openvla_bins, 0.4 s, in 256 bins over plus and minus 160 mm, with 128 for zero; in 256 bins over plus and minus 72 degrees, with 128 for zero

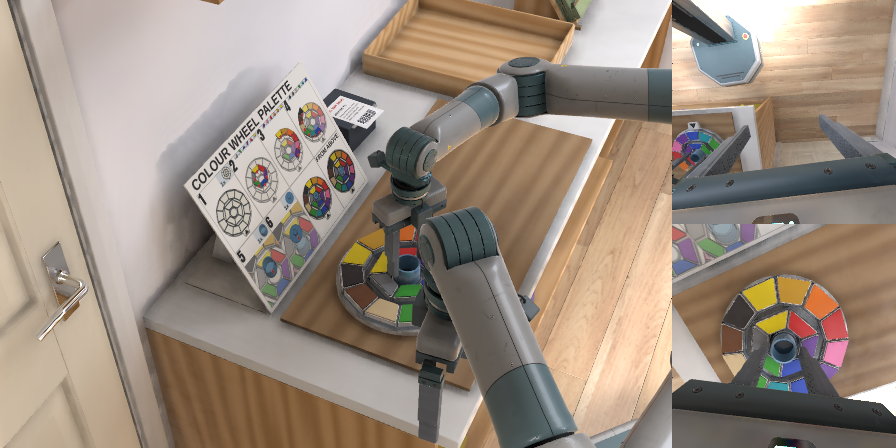R 133 69 1726, 3 73 68, 84 -39 38, 56. L 140 210 1188, 3 73 68, -38 64 -67, 128. Base. Camera 1302, -3 -73 -68

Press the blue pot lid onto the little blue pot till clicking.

138 101 139 128 128 128 56 128 128 128 128 128 128 255 128 128 128
